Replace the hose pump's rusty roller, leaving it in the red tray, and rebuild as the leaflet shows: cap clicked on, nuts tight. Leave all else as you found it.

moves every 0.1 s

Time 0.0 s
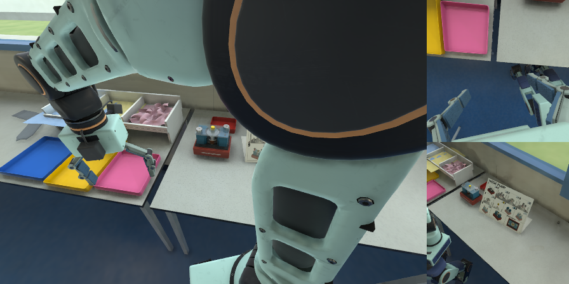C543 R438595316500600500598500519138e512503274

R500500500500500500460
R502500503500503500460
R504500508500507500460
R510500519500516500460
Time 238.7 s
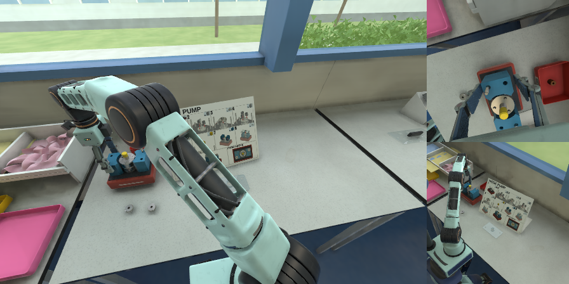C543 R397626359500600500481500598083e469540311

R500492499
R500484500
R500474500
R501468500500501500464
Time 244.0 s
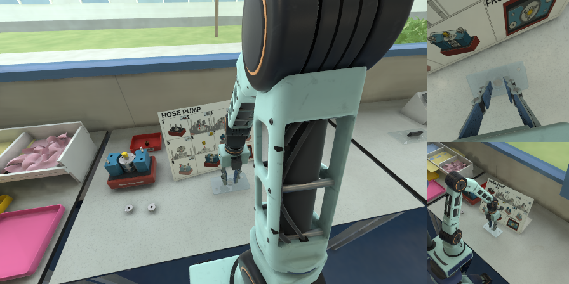C543 R516644349500600500598500519033e518506292

R500490500
hold
hold
hold
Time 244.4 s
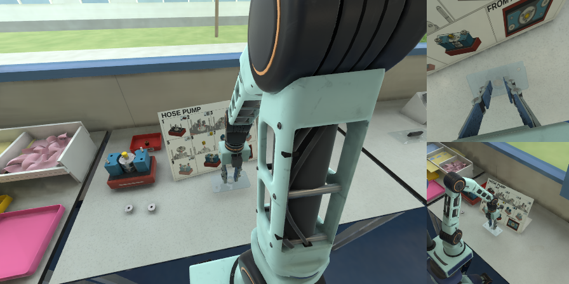C543 R516641349500600500598500519033e518506290

hold
R499492500
R498481500
R493466501
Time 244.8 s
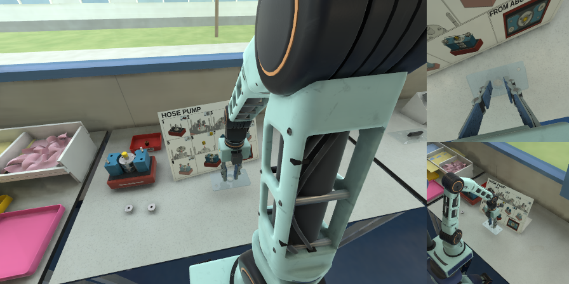C543 R515636349500600500598500519033e519505287

R486454502
R474451503
R463456504
R453464506
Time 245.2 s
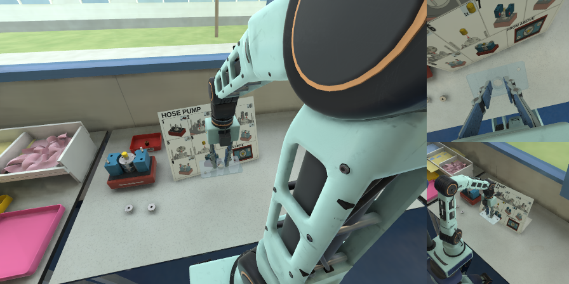C543 R502616350501600500598499519033e522502277

R446471507
R443481507
R440486507
R440491507
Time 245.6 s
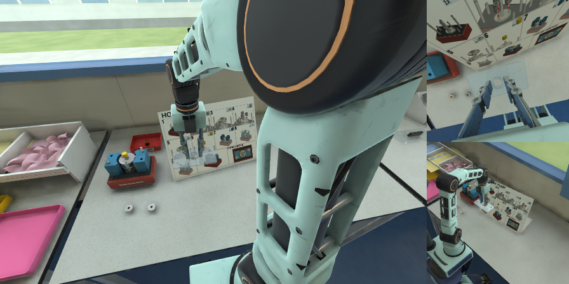C543 R477608353501600500598499519033e516504281

R440494507
R440497507
R439499508
R439500508
